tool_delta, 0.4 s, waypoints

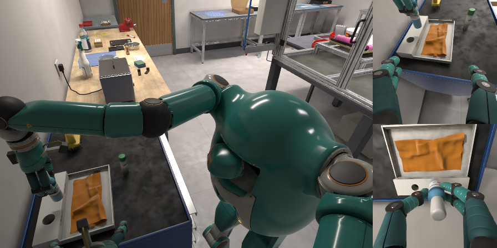R -377 490 388, 0 100 1, 34 1 -94, 20, tips 0 -18 144, 12 19 146, -12 20 146. L -224 514 252, -43 61 67, 88 11 46, 126, tips 0 75 145, 12 -74 146, -12 -74 147. Base. Camera 619, -1 60 80, 100 1 0

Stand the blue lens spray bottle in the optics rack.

R477533509498499500486t500516493i500488495m500487495 L500500500t500500500i500501500m500500499 B500500500
